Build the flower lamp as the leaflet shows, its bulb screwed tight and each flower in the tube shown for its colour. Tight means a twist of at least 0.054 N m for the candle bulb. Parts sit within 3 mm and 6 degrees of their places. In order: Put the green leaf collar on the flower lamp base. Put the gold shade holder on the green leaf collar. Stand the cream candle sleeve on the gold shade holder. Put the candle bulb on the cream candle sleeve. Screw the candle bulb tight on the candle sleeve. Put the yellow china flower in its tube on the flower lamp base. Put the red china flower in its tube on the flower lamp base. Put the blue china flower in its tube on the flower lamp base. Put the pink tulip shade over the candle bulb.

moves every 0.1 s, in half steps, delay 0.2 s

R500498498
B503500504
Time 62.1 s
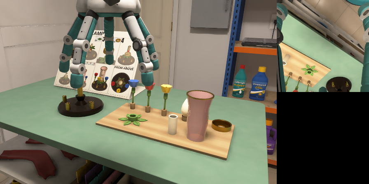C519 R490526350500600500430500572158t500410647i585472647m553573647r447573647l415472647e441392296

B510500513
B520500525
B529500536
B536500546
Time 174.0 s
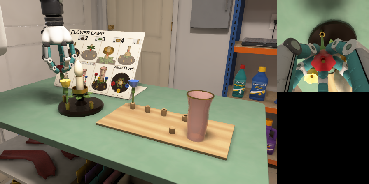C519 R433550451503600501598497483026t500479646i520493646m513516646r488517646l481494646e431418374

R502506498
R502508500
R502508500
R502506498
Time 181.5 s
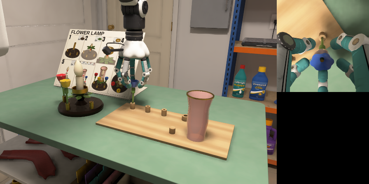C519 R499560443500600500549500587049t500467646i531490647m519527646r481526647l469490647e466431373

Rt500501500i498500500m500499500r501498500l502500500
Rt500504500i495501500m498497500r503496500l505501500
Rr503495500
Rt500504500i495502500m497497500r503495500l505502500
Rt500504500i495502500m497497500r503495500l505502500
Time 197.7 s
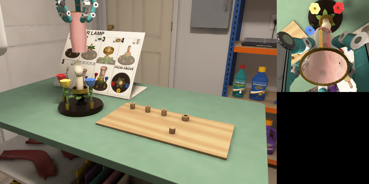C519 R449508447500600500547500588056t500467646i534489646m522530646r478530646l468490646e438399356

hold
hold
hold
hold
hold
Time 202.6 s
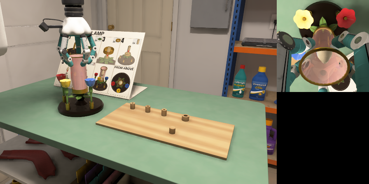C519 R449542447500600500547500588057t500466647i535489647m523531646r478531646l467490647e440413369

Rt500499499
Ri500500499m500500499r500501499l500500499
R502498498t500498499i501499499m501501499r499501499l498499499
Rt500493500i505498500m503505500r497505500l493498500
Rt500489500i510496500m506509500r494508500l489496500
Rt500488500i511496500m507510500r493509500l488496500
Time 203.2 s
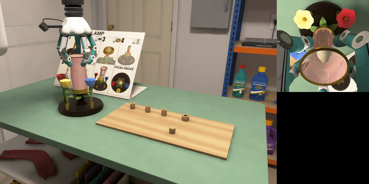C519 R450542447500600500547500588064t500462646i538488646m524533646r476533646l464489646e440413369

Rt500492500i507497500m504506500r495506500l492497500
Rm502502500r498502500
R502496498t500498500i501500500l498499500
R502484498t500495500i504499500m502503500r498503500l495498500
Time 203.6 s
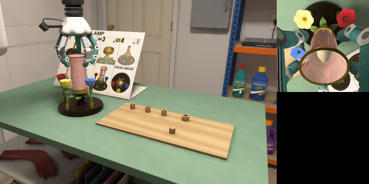C519 R450542447500600500547500588085t500451646i547484647m530542646r470541646l453485646e440413369

R502466496t500492500i508498500m504505500r496506500l492497500
R502444496i507498500
R502428492l496499500
R500420476
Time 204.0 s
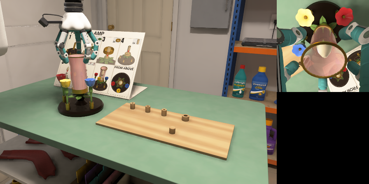C519 R450535447500600500547500588096t500444646i553483647m533545646r467545646l447483646e440409367

R497422454
R495436438
R495454432
R493474442
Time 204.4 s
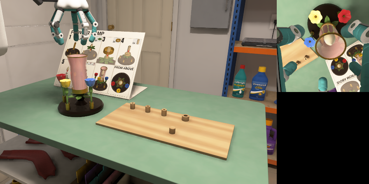C519 R449520438500600501547499588099t500443646i554483647m534546646r466546646l446482646e438398355

R493486458
R496494476
hold
hold
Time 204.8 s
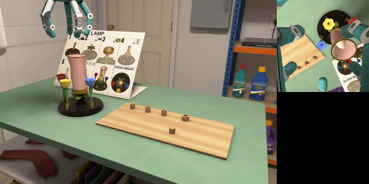C519 R448516429500600501547499588099t500443646i554483647m534546646r466547646l446482646e437393347

hold
hold
hold
hold
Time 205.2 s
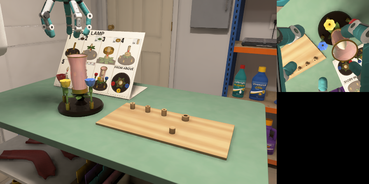C519 R447516429500600500547500588099t500443646i554483647m534546646r466547646l446482646e437393347

hold
hold
hold
hold
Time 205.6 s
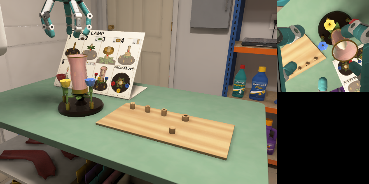C519 R447516429500600500547500588099t500443646i554483647m534546646r466547646l446482646e437393347

hold
hold
hold
hold
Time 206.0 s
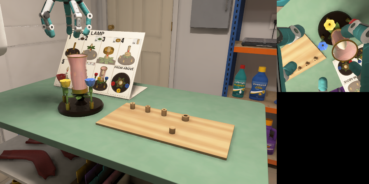C519 R447516429500600500547500588099t500443646i554483647m534546646r466547646l446482646e437393347

done
